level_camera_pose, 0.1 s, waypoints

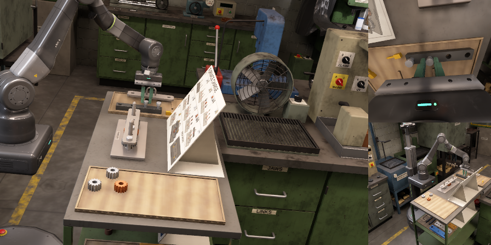R -74 675 1690, 0 100 -1, -100 0 -4, 21. Base. Camera 737, 5 41 91, 99 -13 0
R481669672500600499400500496021 B500500500

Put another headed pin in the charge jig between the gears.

R482662672500600499400500496012 B501499499
